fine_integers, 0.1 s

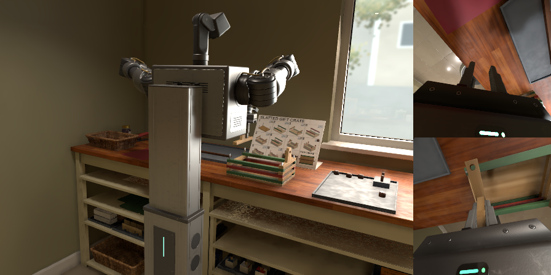R 495 0 201, 0 0 -100, 0 -100 0, 14. L 435 460 211, 0 0 -100, 70 -71 0, 33. Base. Camera -1051 -722 515, 83 52 -19, 53 -85 3
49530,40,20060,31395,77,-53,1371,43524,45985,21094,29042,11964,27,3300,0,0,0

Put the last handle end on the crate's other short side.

49015,2814,16644,31450,80,-15,74,43558,45928,21128,29044,11963,24,3300,2,0,-4
